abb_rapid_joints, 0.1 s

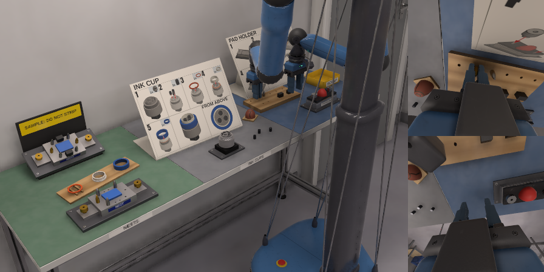R joints -32 -20 131 0 -110 33, 265 -98 117, 0 1 -100, -1 -100 -1, 40. L joints -36 17 75 0 -92 37, 452 -57 34, 1 0 -100, 0 -100 0, 10. Torso joints 834. Base. Camera -968 1339 968, 69 -52 -50, -63 -78 -5
T_ROB_R: MoveAbsJ [-32.1,-20.5,130.7,0.3,-110.2,32.7], vmax, fine, tool0;
T_ROB_R: g_MoveTo 40.2;
T_ROB_L: MoveAbsJ [-36.4,17.1,75.1,-0.2,-92.0,36.5], vmax, fine, tool0;
T_ROB_L: g_MoveTo 10.1;
Set_torso [833.6];
Set_base [0.0,0.0,0.0];

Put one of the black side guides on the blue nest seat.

T_ROB_R: MoveAbsJ [-24.6,-18.6,129.3,0.4,-110.7,25.6], vmax, fine, tool0;
T_ROB_L: MoveAbsJ [-36.4,16.8,80.3,-0.2,-96.9,36.5], vmax, fine, tool0;
T_ROB_L: g_MoveTo 0.2;
Set_base [-0.1,0.1,0.0];
